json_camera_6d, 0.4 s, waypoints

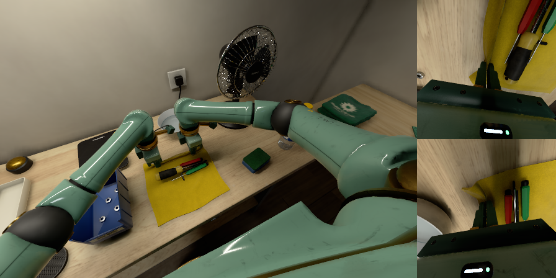R -66 46 656, 0 64 77, 43 69 -58, 4. L -196 93 615, 1 64 76, 42 69 -59, 5. Base. Head -25 50. Camera 555, 0 -64 -77
{"right": {"position": [-0.066, 0.046, 0.656], "rotation": [0.904, -0.328, 0.276, 0.428, 0.694, -0.579], "gripper": 0.004}, "left": {"position": [-0.196, 0.093, 0.615], "rotation": [0.906, -0.327, 0.269, 0.423, 0.691, -0.585], "gripper": 0.005}, "base": [0.000, 0.000, 0.000], "head": [-0.437, 0.871]}

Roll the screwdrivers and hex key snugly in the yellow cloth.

{"right": {"position": [-0.060, 0.046, 0.634], "rotation": [0.903, -0.331, 0.273, 0.428, 0.729, -0.534], "gripper": 0.000}, "left": {"position": [-0.190, 0.090, 0.590], "rotation": [0.903, -0.329, 0.277, 0.430, 0.724, -0.540], "gripper": 0.000}, "base": [0.000, 0.000, 0.000], "head": [-0.436, 0.871]}
